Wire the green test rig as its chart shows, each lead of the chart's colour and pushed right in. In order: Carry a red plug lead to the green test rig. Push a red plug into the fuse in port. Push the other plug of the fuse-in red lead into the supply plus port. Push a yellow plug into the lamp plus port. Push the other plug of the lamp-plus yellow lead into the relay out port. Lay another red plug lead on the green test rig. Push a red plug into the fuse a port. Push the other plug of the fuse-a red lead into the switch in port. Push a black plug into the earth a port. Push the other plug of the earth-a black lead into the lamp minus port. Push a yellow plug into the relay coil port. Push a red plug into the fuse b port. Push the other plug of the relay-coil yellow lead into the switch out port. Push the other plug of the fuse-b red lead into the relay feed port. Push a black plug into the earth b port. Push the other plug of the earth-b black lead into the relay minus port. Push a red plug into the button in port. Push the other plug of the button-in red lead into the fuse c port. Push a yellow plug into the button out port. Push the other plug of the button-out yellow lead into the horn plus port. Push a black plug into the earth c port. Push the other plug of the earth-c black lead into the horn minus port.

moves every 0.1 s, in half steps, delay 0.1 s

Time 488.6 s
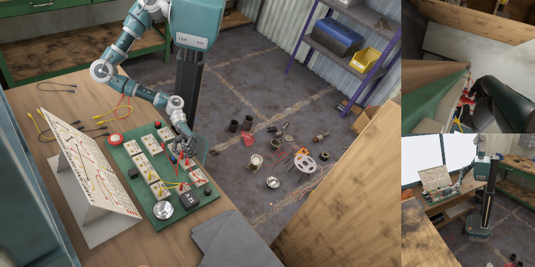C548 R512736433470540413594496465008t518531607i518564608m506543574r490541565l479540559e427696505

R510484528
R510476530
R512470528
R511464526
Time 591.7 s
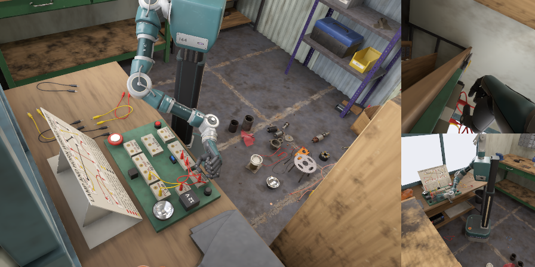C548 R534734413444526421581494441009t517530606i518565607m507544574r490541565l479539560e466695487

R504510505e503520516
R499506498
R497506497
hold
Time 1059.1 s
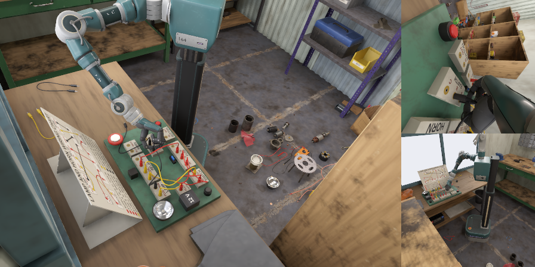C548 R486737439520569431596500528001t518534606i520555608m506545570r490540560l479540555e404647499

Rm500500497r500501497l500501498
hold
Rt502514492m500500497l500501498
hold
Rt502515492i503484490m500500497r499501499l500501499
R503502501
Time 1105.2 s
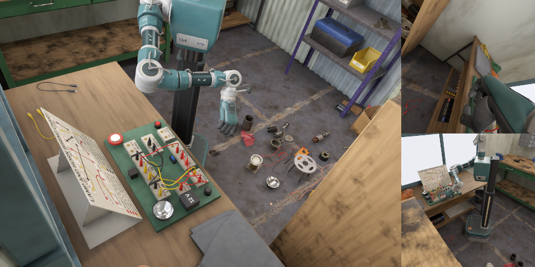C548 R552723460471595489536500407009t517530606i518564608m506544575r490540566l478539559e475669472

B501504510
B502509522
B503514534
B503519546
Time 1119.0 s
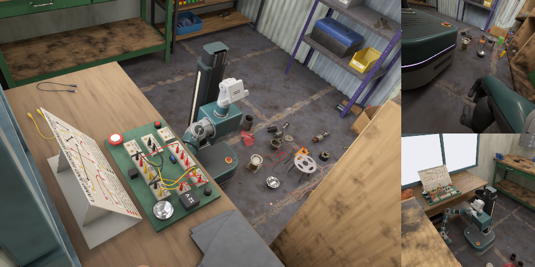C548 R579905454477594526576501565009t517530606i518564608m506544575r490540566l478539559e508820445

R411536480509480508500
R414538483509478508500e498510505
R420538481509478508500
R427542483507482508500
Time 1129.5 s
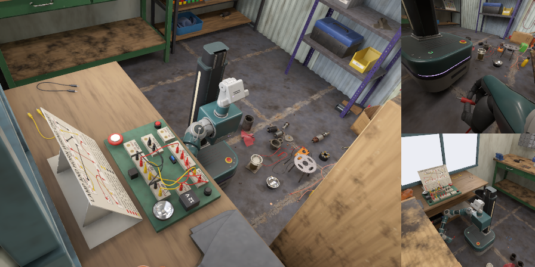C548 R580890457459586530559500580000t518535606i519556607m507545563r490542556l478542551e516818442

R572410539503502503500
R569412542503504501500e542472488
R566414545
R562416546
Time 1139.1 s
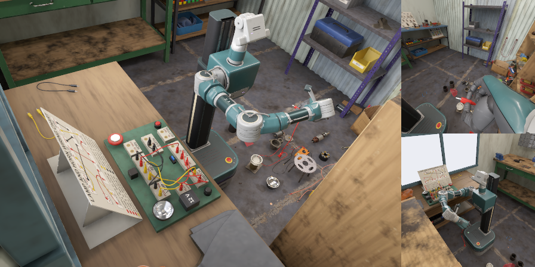C548 R645722507460585535566501575000t518535606i520556608m507545563r490543556l478542550e574696448

R499458503e500460500
R501462502e499462498
R501470502e499464498
R501478502
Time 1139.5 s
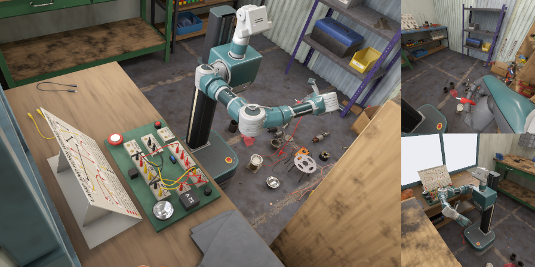C548 R645714507460585535566501575000t518535606i520556608m507545563r490543556l478542550e574688448

R501486502e500484500
R501492502
Rt501508496
hold
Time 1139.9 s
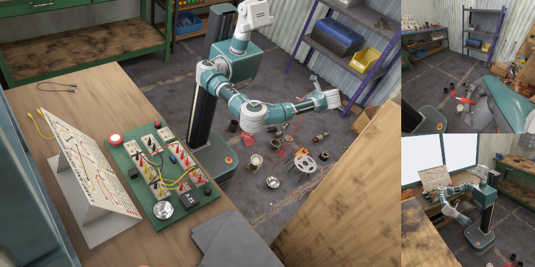C548 R645711507460585535566501575000t518535606i520556608m507545563r490543556l478542550e574683448

hold
hold
hold
R499492503e500496500
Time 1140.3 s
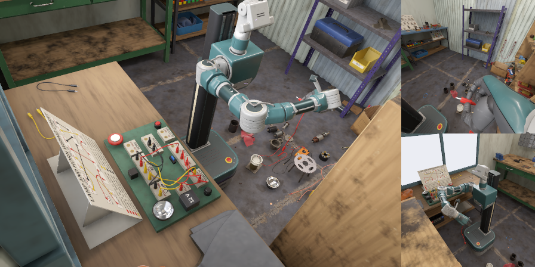C548 R645711507460585535566501575000t518535606i520556608m507545563r490543556l478542550e574683448

R499484503e500486500
R499472503e500474500
R501464504e500466500
R501454504e500460500
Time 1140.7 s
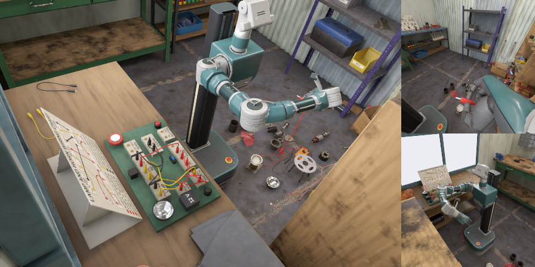C548 R645708507460585535566501575000t518535606i520556608m507545563r490543556l478542550e573681448

R501448502e500454500
R501446502e500452500
R501448502e500452500
R499450504e500452500
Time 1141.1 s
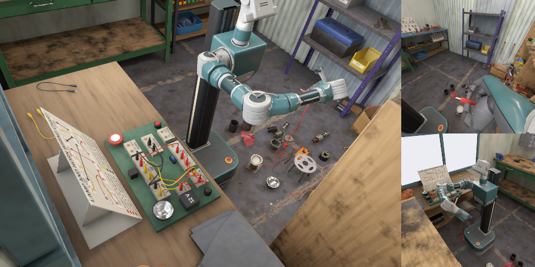C548 R645698507460585535566500575000t518535606i520556608m507545563r490543556l478542550e574671448

R499452503e500454500
R501452502t502508496e500454500
R501454502e500456500
R501454504e500454500
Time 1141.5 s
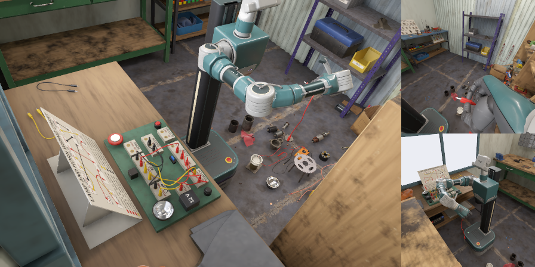C548 R645688507460585535566501575000t518535606i520556608m507545563r490543556l478542550e574661448

R499454504e500456500
R501452502e500456500
R499452503e500456500
R501454502e500456500
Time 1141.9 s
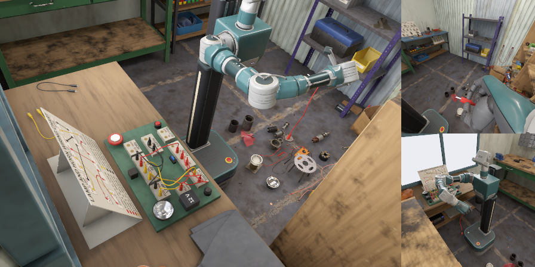C548 R645678507460585535566501575000t519535606i520556608m507545563r490543556l478542550e574652448

R499454504e500454500
R501452504e500454500
R501454504e500454500
R501452502e500454500
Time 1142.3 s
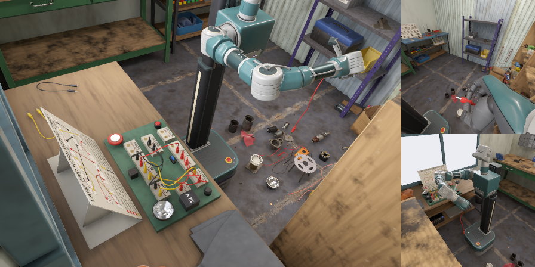C548 R645668507460585535566501575000t519535606i520556608m507545563r490543556l478542550e574642448

R499452503e500454500
R499454503e500456500
R499462504e500460500
R501472504e499468498
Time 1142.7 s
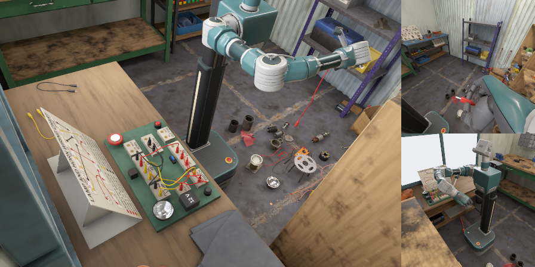C548 R645659507460585535566501575000t519535606i520556608m507545563r490543556l478542550e574632448

R501482504
hold
hold
hold
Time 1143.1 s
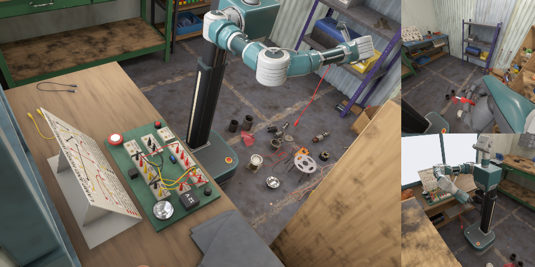C548 R645655507460585535566501575000t519535606i520556608m507545563r490543556l478542550e574628448

hold
hold
hold
hold
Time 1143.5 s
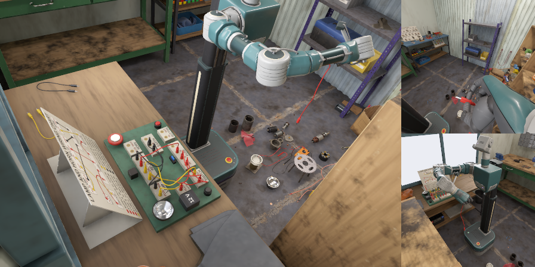C548 R645655507460585535566501575000t519535606i520556608m507545563r490543556l478542550e574628448

hold
hold
hold
hold
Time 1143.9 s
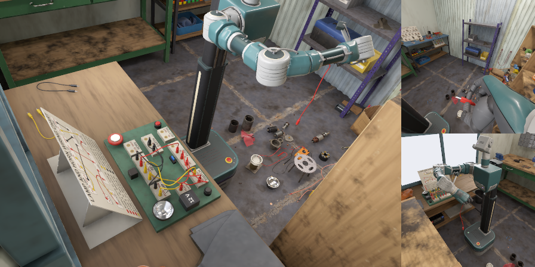C548 R645655507460585535566501575000t519535606i520556608m507545563r490543556l478542550e574628448

hold
hold
hold
hold
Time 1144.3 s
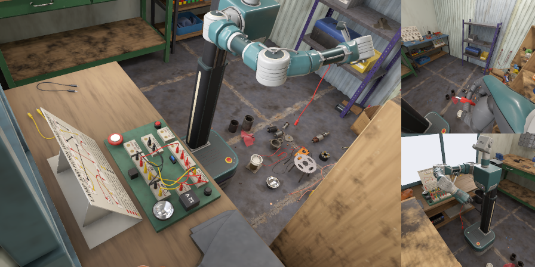C548 R645655507460585535566501575000t519535606i520556608m507545563r490543556l478542550e574628448

hold
hold
hold
hold
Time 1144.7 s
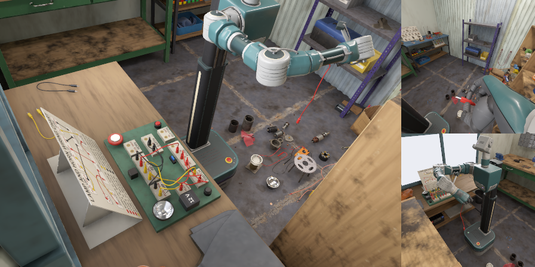C548 R645655507460585535566501575000t519535606i520556608m507545563r490543556l478542550e574628448

hold
hold
hold
hold
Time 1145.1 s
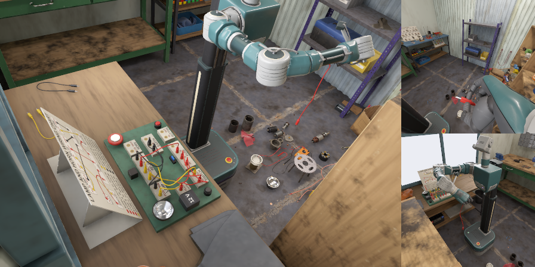C548 R645655507460585535566501575000t519535606i520556608m507545563r490543556l478542550e574628448

hold
hold
hold
hold
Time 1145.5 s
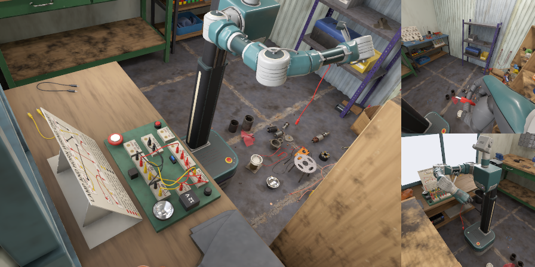C548 R645655507460585535566501575000t519535606i520556608m507545563r490543556l478542550e574628448

hold
hold
R496500501
R492498501
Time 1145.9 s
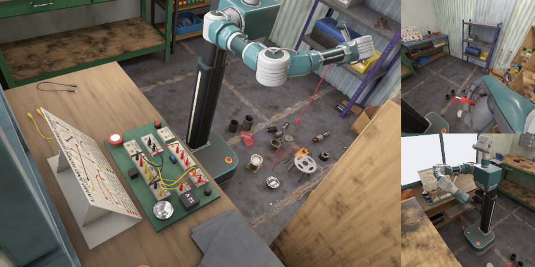C548 R645655507460585535566501575000t519535606i520556608m507545563r490543556l478542550e573628448

R487496498
R480494496
R468492494503500501500
R459490491e463498483
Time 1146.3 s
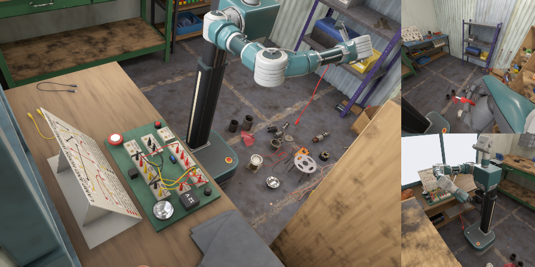C548 R643654506460585535566501575000t519535606i520556608m507545563r490543556l478542550e571628446

R444488485503498503500
R434484480
R425482477501498504500e433500478
R418482477501498504500
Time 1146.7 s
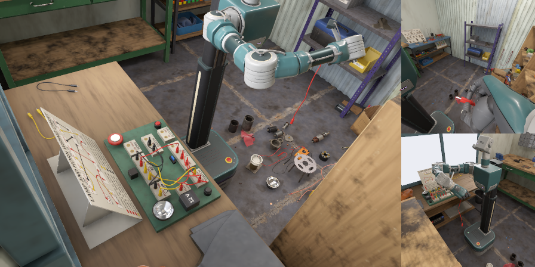C548 R632652503459584536566500575000t519535606i520556608m507545563r490543556l478542550e561628442

R411482475504498505500e418500482
R406480473504498505500
R410478472504498505500
R414478472
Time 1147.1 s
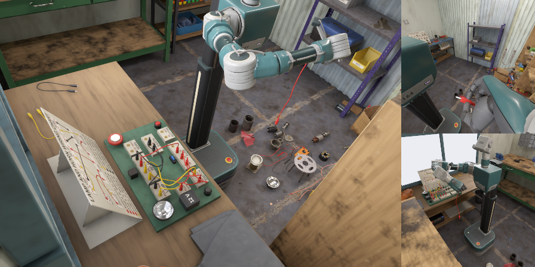C548 R614648497456582537565500576000t519535606i520556608m507545563r490543556l478542550e544628439

R425480477503498503500e427502497
R430482481503498503500
R440486486501498504500
R448490490501498504500
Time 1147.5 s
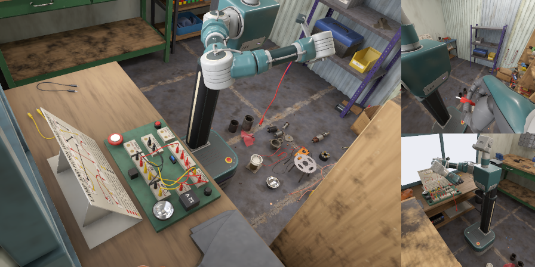C548 R597644492455580539564499576000t519535606i520556608m507545563r490543556l478542550e529628438

R462490494
R474494498
R485496501501500502500
R492498501
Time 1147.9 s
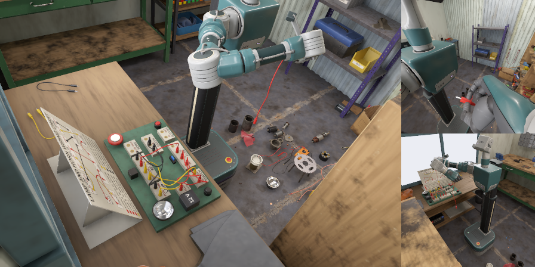C548 R588642490454579539564500577000t519535606i520556608m507545563r490543556l478542550e521630439

R496498501
hold
R499498504
hold
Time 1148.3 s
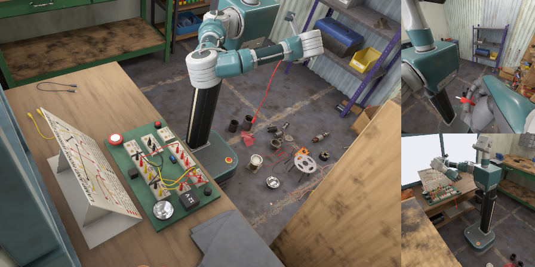C548 R587642489453579540564500577000t519535606i520556608m507545563r490543556l478542550e520630439

hold
R501500504
R502500506
hold
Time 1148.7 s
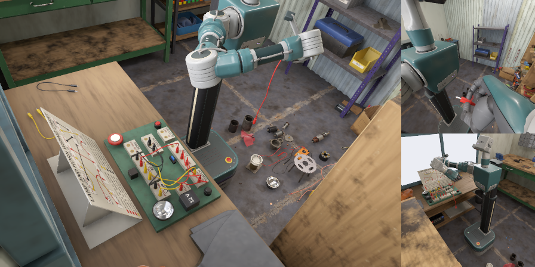C548 R587642489453579539564500577000t519535606i520556608m507545563r490543556l478542550e520630439

hold
hold
hold
B500499499
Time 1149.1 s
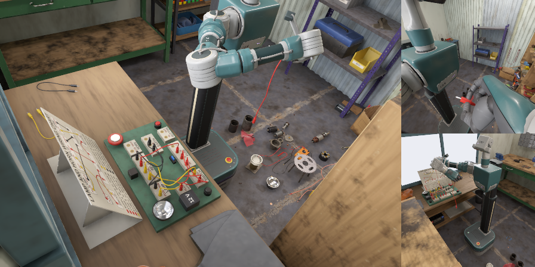C548 R587642490453579540564500577000t519535606i520556608m507545563r490543556l478542550e520630439

B500497493
B499493484
B498489473
B496484464
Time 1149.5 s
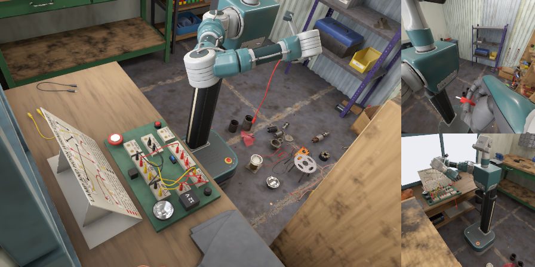C548 R585642489454579540565500576000t519535606i520556608m507545563r490543556l478542550e517630439

B496480454
B495476446
B494473438
B493470432
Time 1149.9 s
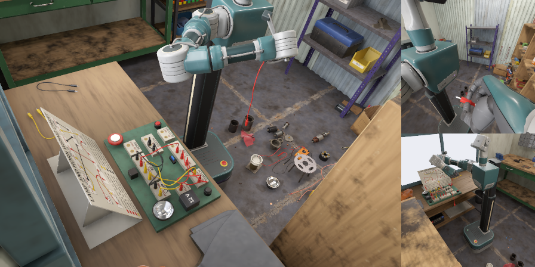C548 R569642483459579546574500567000t519535606i520556608m507545563r490543556l478542550e495630442

B493468427
B492466422
B492465418
B491463415
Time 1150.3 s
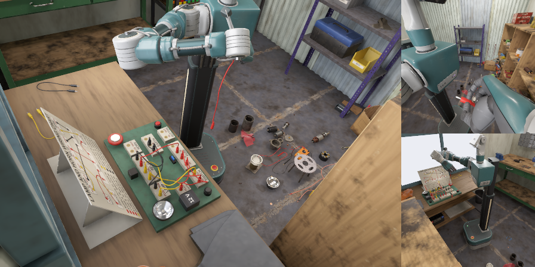C548 R541642478469579553586500550000t519535606i520556608m507545563r490543556l478542550e460630453

B491463414
B491462414
B491463415
B491464417
